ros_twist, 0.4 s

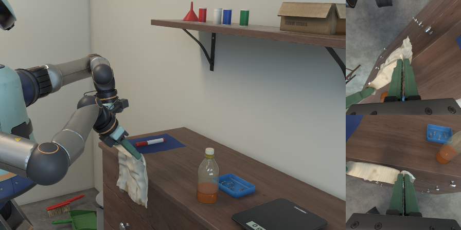R 416 157 127, 43 51 -75, 77 -64 0, 2. L 319 259 127, 19 1 -98, -7 100 0, 3. Camera 727 -935 581, -17 95 -28, 98 19 3

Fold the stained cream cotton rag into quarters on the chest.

right_twist: {linear: {x: 0.041, y: 0.041, z: -0.079}, angular: {x: 0.04, y: -0.03, z: -0.01}}
right_gripper: {position: 0.002}
left_twist: {linear: {x: 0.041, y: 0.046, z: -0.078}, angular: {x: 0.00, y: 0.00, z: 0.00}}
left_gripper: {position: 0.006}
